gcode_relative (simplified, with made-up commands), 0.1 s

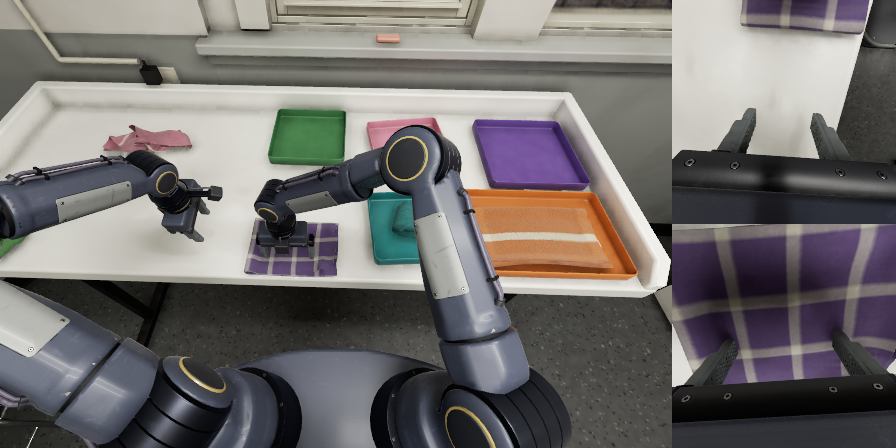R 441 125 16, 0 0 -100, -2 -100 0, 108. L 469 328 110, 18 -1 -98, -98 4 -18, 61. Base. Head 0 56. Camera 44 2 747, 56 0 -83, 0 -100 0

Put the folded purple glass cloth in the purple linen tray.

T1 G91 G1 X-3.0 Y0.0 Z0.1
